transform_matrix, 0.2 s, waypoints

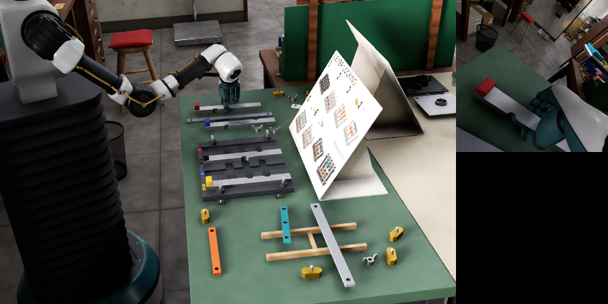R 586 -159 15, 0 1 -100, 43 90 0, 28, tips 15 24 124, 21 67 125, 4 67 126, -13 67 122, -28 67 109. Base. Camera -228 -1739 877, 39 77 -51, 87 -48 -5
matrix: -0.902 0.431 -0.002 0.586 0.431 0.902 0.006 -0.159 0.004 0.004 -1.000 0.015; gripper: 0.028; thumb: 0.015 0.024 0.124; index: 0.021 0.067 0.125; middle: 0.004 0.067 0.126; ring: -0.013 0.067 0.122; little: -0.028 0.067 0.109
base: 0.000 0.000 0.000

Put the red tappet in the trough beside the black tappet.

matrix: -0.902 0.432 -0.003 0.585 0.432 0.902 0.005 -0.160 0.005 0.003 -1.000 0.015; gripper: 0.025; thumb: 0.015 0.026 0.124; index: 0.021 0.066 0.125; middle: 0.004 0.066 0.125; little: -0.028 0.063 0.109
